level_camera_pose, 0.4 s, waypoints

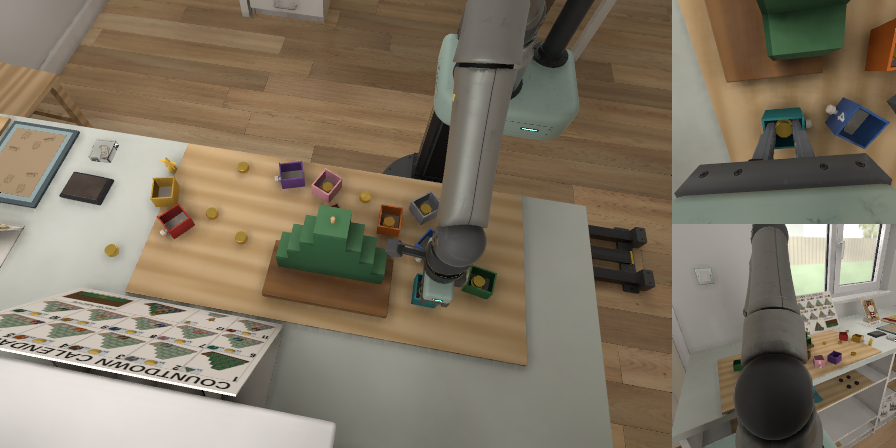R 193 780 256, 0 100 -1, 19 1 98, 23. Base. Camera 819, 2 89 46, 100 -2 0
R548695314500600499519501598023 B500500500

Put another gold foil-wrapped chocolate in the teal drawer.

R548696314500600500519500598018
